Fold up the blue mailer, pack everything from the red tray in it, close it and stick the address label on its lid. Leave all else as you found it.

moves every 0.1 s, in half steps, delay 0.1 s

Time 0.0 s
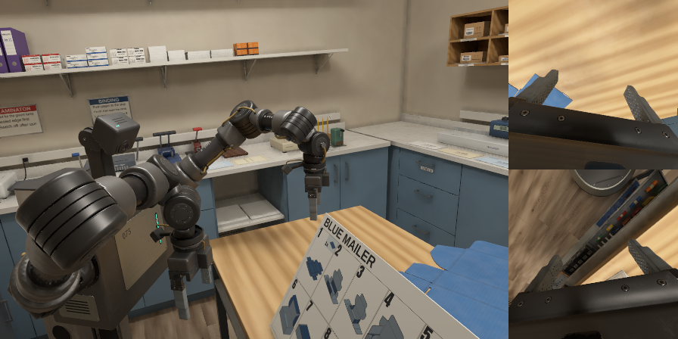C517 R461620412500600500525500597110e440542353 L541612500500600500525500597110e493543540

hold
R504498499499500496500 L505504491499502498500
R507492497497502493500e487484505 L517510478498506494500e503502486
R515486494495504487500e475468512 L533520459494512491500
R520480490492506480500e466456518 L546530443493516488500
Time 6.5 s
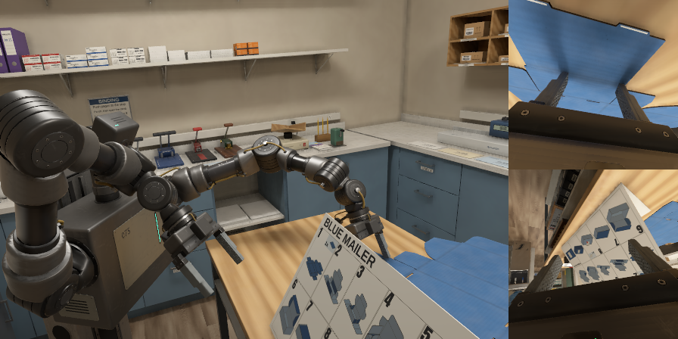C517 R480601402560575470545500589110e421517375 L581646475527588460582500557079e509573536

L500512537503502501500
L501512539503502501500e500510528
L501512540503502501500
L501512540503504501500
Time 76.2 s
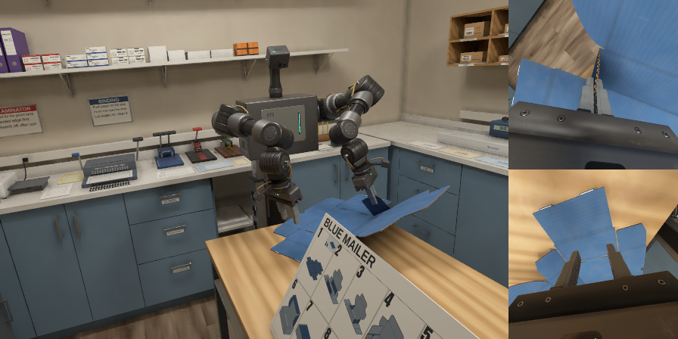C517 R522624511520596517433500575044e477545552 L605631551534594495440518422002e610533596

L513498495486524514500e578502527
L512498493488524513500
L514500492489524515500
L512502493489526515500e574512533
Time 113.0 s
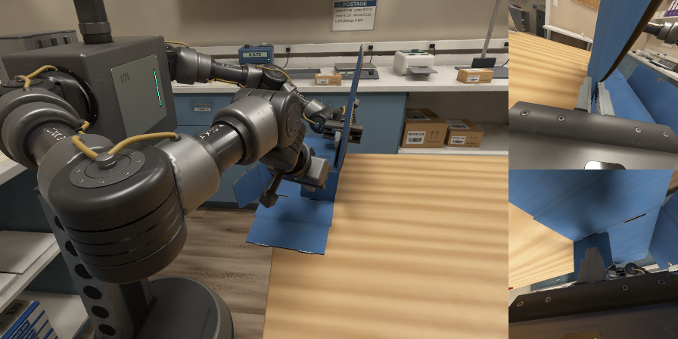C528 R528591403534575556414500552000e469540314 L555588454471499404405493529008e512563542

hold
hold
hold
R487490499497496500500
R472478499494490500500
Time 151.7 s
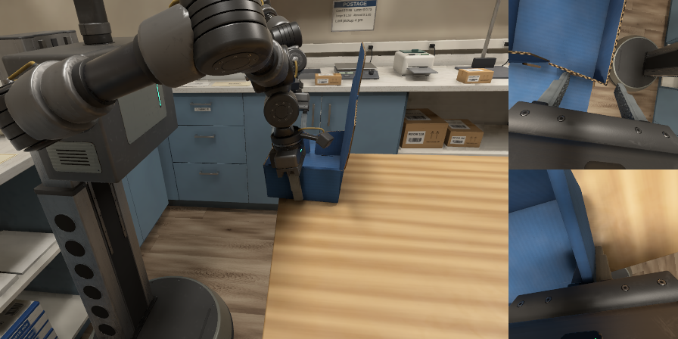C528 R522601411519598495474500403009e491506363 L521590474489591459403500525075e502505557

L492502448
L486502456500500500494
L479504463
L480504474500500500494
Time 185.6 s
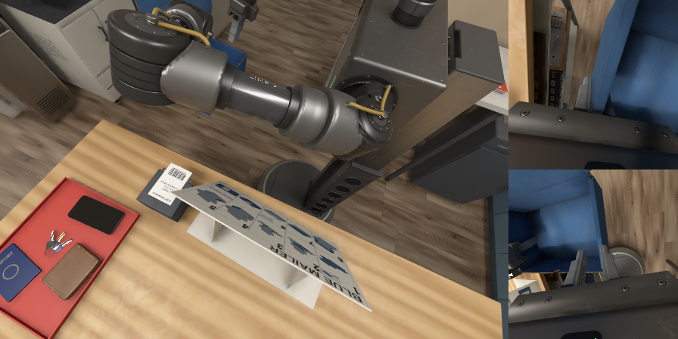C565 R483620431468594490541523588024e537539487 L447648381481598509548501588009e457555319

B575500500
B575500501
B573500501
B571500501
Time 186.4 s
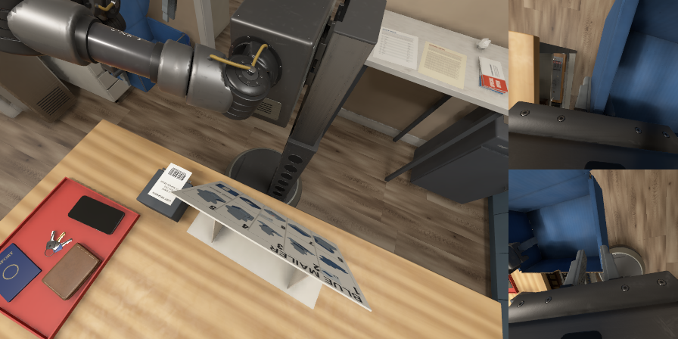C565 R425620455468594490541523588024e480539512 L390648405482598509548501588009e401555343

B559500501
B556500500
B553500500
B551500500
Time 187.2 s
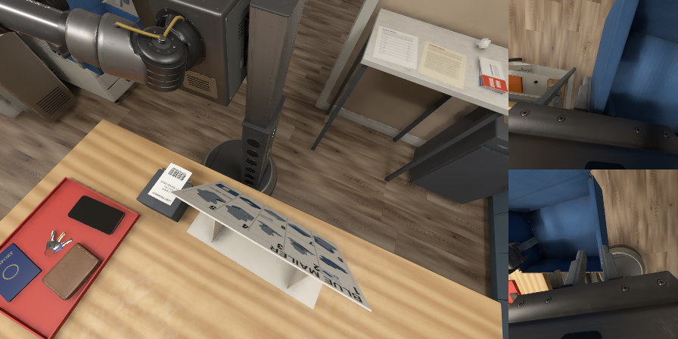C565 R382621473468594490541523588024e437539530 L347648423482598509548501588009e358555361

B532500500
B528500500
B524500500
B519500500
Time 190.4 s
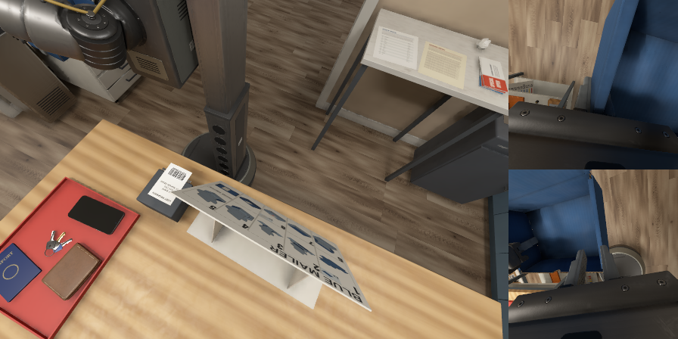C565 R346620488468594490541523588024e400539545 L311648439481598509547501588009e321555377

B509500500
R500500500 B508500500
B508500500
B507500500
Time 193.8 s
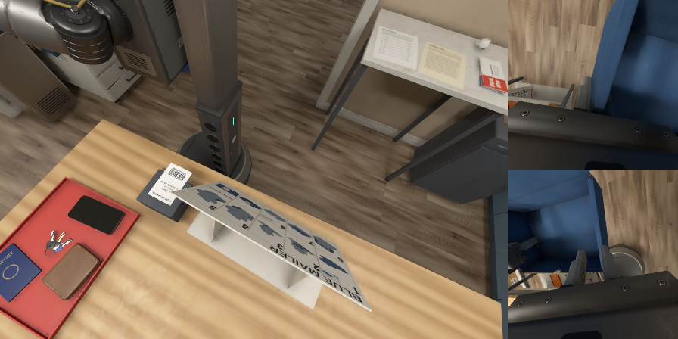C565 R340620495468594491544523587024e395539550 L303648447482598510550500586009e313555383

B529499421
B525499425
L502498501 B522499425
B520499428
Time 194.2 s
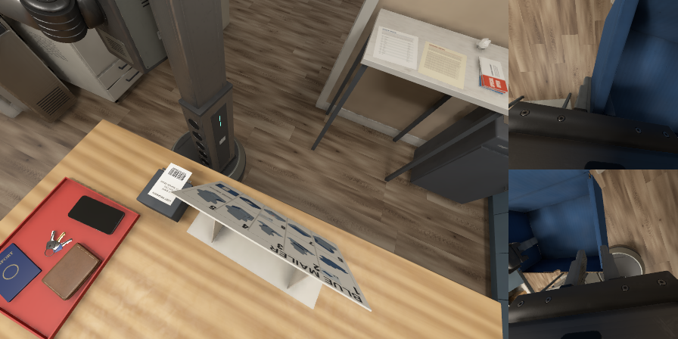C565 R347621527467594498563523574024e412539564 L300649488485598513569501572009e296556419

B518499435
B516499443
L497502503 B513499456
B509499472
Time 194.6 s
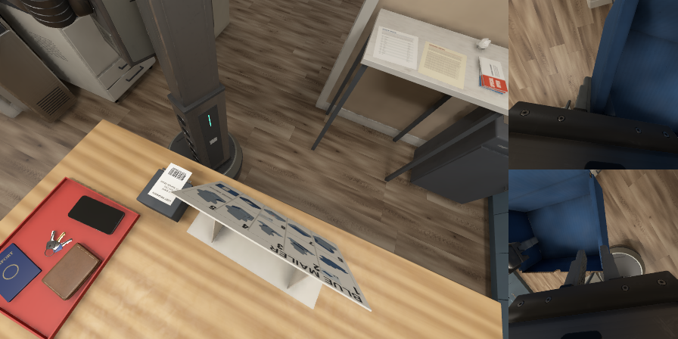C565 R360620544467594505575523562024e431539572 L307648515487598516581501559009e290555452

R499498493 L499498493
L500494489 B503500503
L499496491 B506500512
R496500498 B511500519
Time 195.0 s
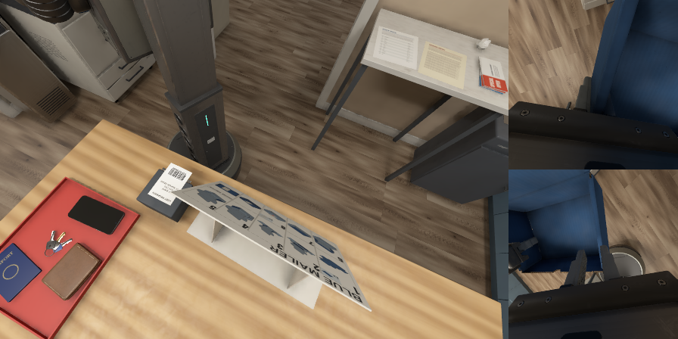C565 R362620547467594506576523560024e436539573 L308647519487598517582501557009e289555460

B516500525
L497504503 B520500531
R497500501 L498500499 B524500538
B528501545
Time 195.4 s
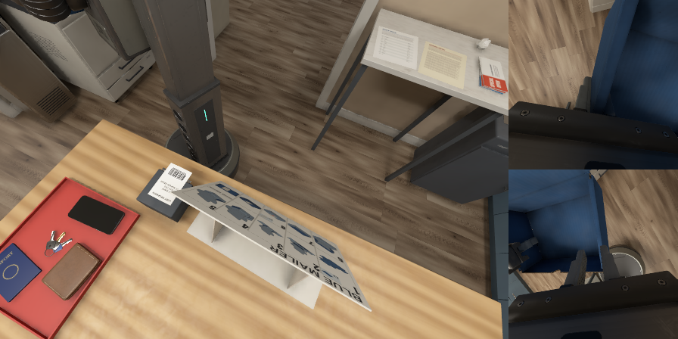C565 R348621548466594503572523566024e422539578 L296648515486598515578501563009e283556455

R498498495 B532501552
L496500498 B535501555
B539502561
B542502567
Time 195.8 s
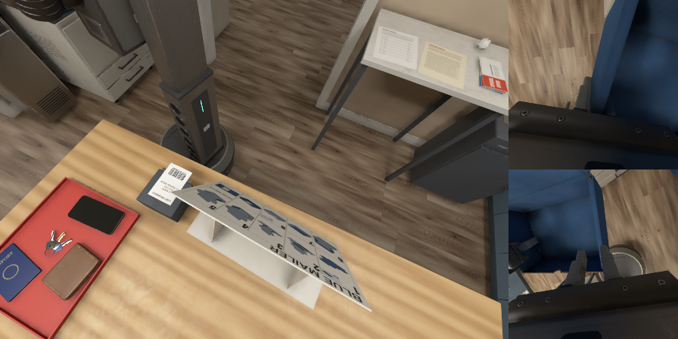C565 R323620544466594498561523576024e393539586 L277648504484598513567501574009e273555443

L499500497 B545503571
R497500497 B547503574
B550503578
B552504581
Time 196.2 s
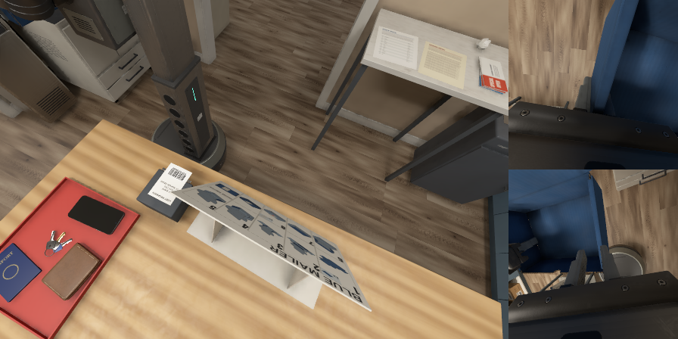C565 R289620533468594491543523587024e350539589 L253648484482598510549501587009e263555424

B552504584
B554504584
B554504584
B554504586
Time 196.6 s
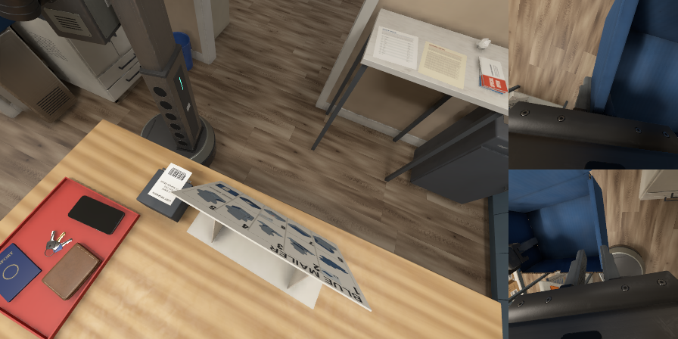C565 R254620512471594483520523595024e300539581 L231648455480598505526501596009e255556400

B554505586
B554504583
B553504582
B551504580
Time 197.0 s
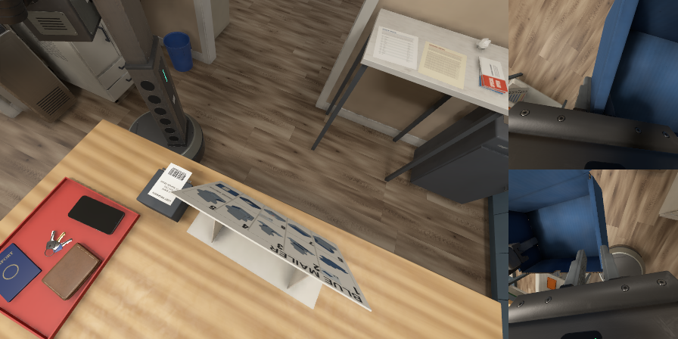C565 R224621481476594476495523597024e251539560 L216648421479598500501501600009e255556374

B550504579
B548504574
B545504570
B542503565
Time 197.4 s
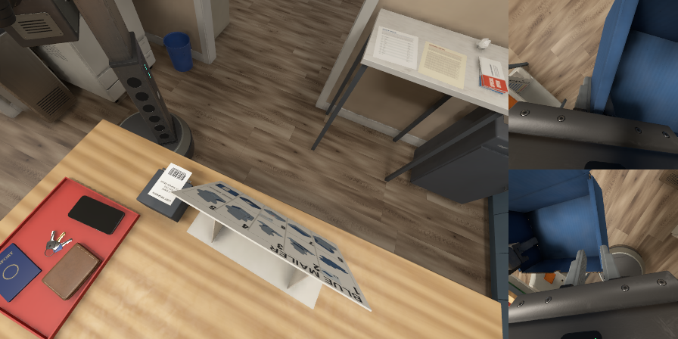C565 R205621448483594471473523593024e213539530 L212648387480598495478501598009e260556350

B540503559
B536503555
B532502550
B528502543
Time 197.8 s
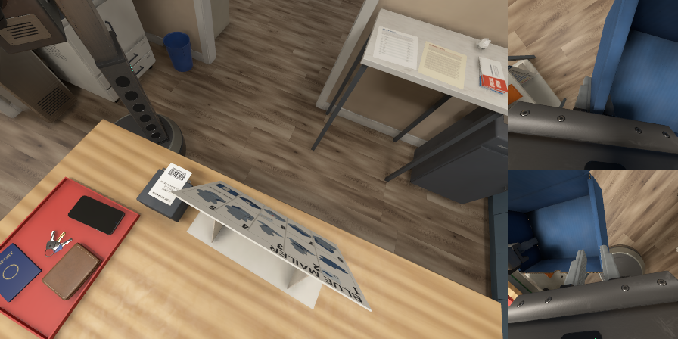C565 R196621419488594469456523587024e188539500 L213648361481598491461501592009e267556332

L501498503 B524502536
R502498505 B520501531
B516501523
L500496504 B511501518
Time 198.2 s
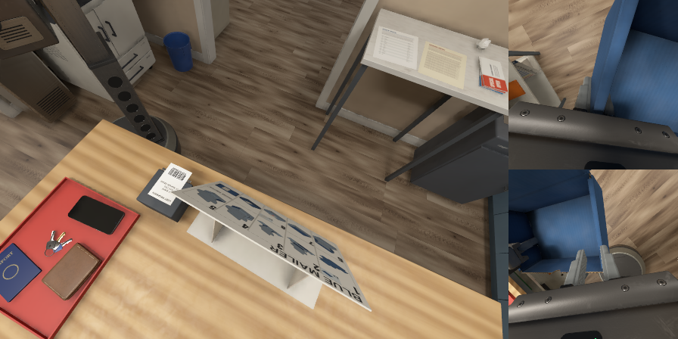C565 R193621402491594468448523582024e175539480 L216648346482598490451500587009e273556322

R500498504 L498496504 B506501511
hold
hold
hold
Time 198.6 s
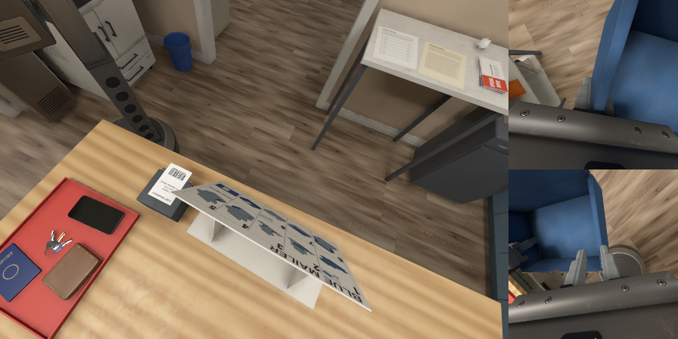C565 R192620399492594467446523581024e172539475 L216648343482598489449501586009e275555320

hold
hold
hold
hold
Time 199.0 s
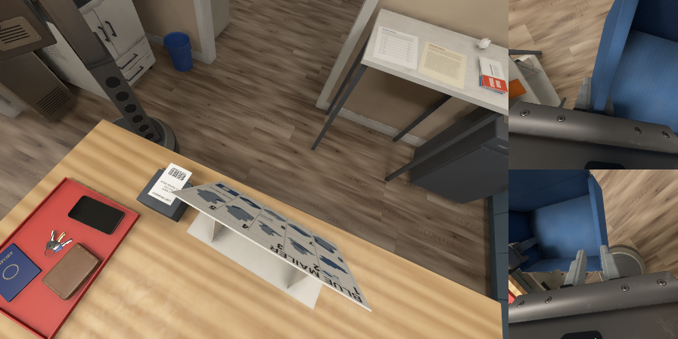C565 R192620399492594467445523581024e172539474 L217648343482598489449501586009e275555320

hold
B500500500
B506500500
B520500500
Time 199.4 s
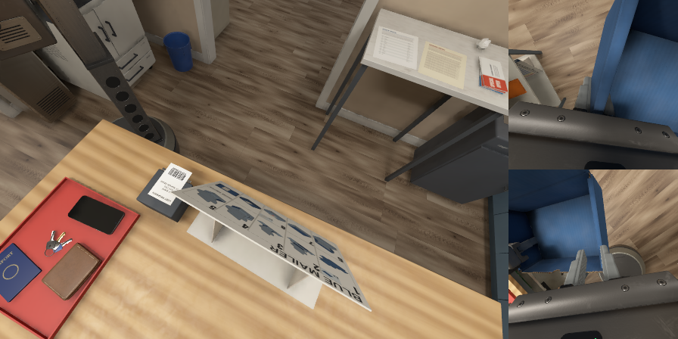C565 R192620399492594467445523580024e172539474 L217648343482598489449501586009e275555320

B535500497
B543499492
B541499492
B529499494
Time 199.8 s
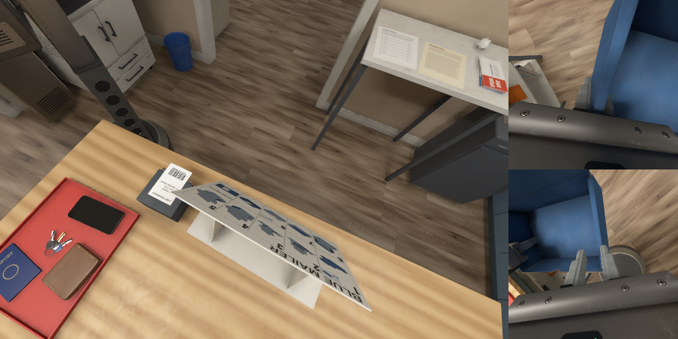C565 R181621388492594467445523580024e161539466 L206648333482598489449500586009e267555312

B513499497
B504499504
B503499516
B506499527
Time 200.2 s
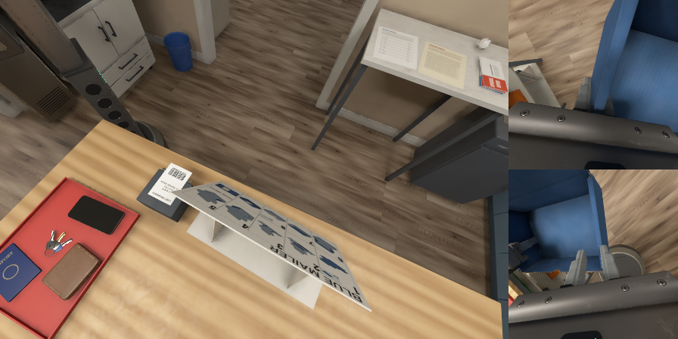C565 R175621385493594467445523580024e155538462 L200648330483598489449501586009e259555307

L502500496 B509500537
R485512483 B513500545
B516500551
R498502495 L500502496 B518500558
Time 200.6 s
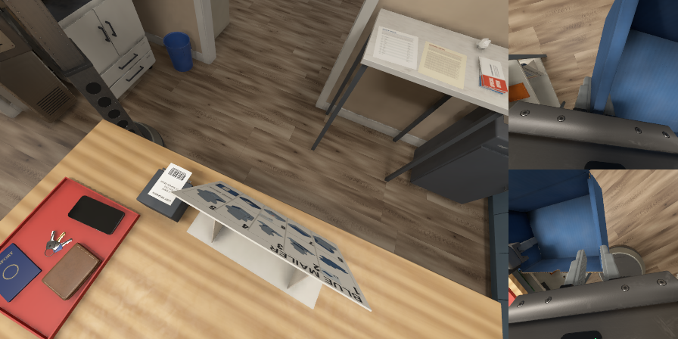C565 R180621370496594467436523573024e151539446 L211648318484598487439501579009e270555303

B518500566
B519501572
B521501577
B523501578
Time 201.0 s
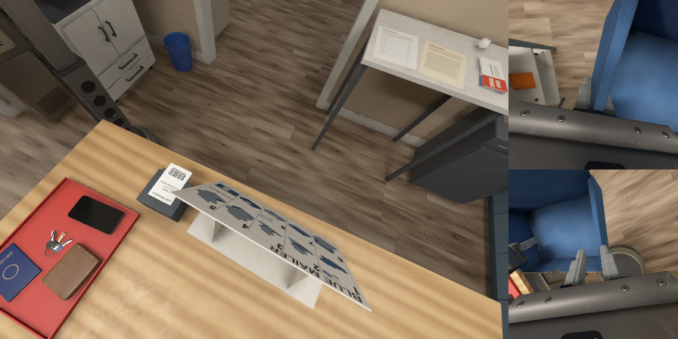C565 R192620346503594466423523559024e147539415 L233647301487598484424501566009e292555297

B524501582
R500500500 B524501584
B524501583
B524501583
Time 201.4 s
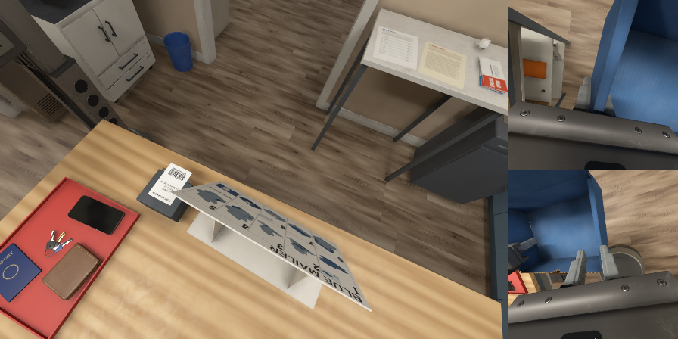C565 R210621318511594468411523539024e151539376 L260648284491598481411501546009e319556296

L502498501 B523501580
B521501574
B520501571
B518501564
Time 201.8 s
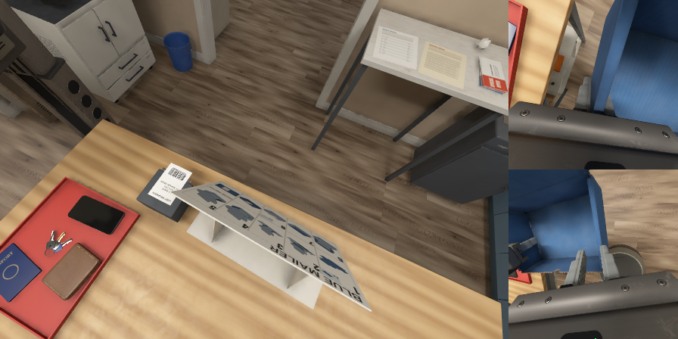C565 R234621297518594472404523518024e164539340 L291648275496598480403501524009e346556300

B516501557
L499498502 B514501548
B512500539
B509500530
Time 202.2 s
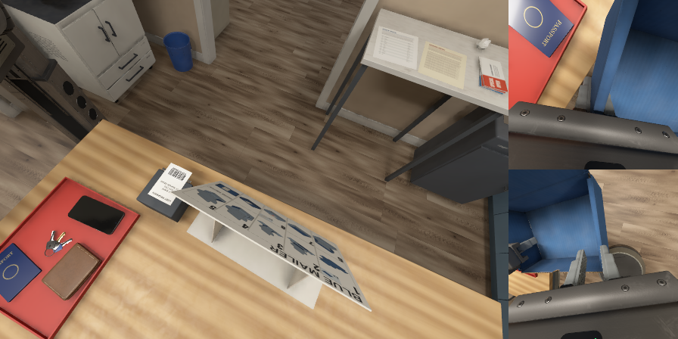C565 R254620287522594475403523502024e178539315 L313648274499598479400500508009e364555308

R495500502 L496498500 B506500520
B503500511
R497498503 L497498503 B501500505
B501500508
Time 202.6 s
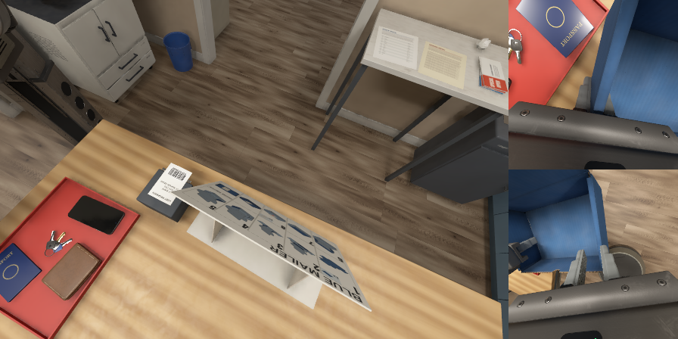C565 R260620284523594476403523497024e185539307 L320648274500598479400501503009e371555312

B501500517
L501500498 B502500528
L504500500 B503500538
R506500500 B504500547
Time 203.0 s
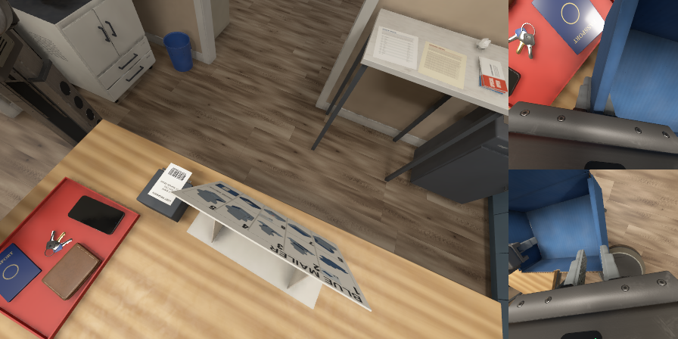C565 R267620283525594477403523491024e189539302 L328648277502598479400501497009e375556316

L504500502 B504500554
B505500561
B505500566
R502500501 L502498501 B505500572
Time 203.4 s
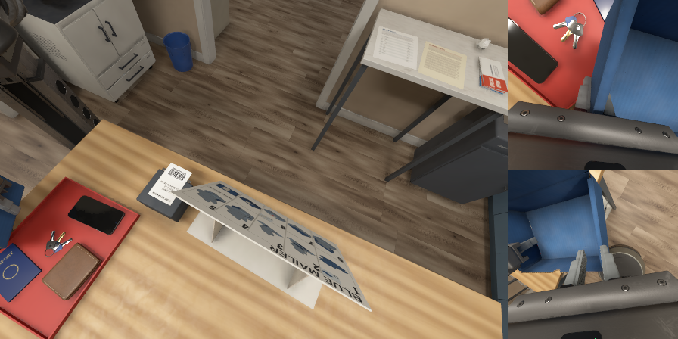C565 R289620282528594482406523475024e207539289 L349648287505598480402501480009e389556332

B506500577
L501498503 B507501580
B507501583
B506501583
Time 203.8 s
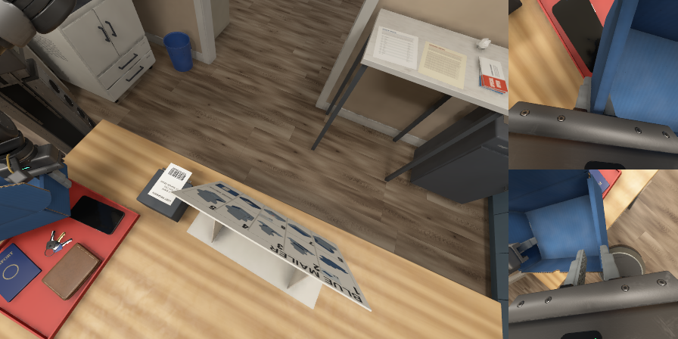C565 R318620287532594489414523454024e236539276 L376648306509598481409501458009e403556358

R499498502 L499498502 B506501583
B506501582
B506501578
B506501576
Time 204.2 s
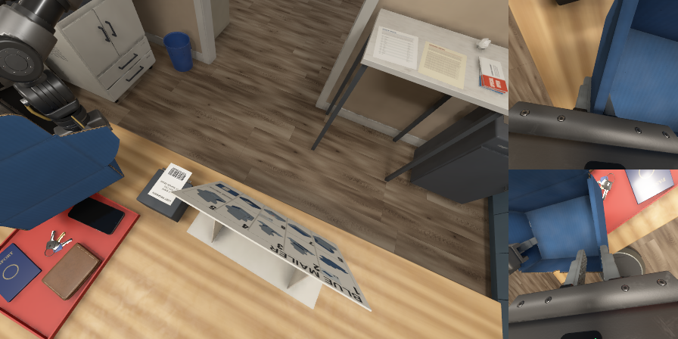C565 R346620300533594497428523435024e270539269 L398648333513598484422501438009e412556390

B506500570
B505500565
B504500558
L496498498 B504500551
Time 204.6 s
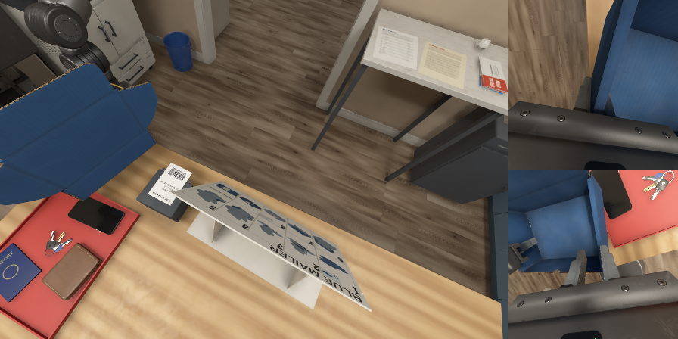C565 R368620316533594504443523421024e300539270 L412648358516598487436501423009e413556418

B504500543
R497500497 B503500535
B502500525
L499498497 B501500515
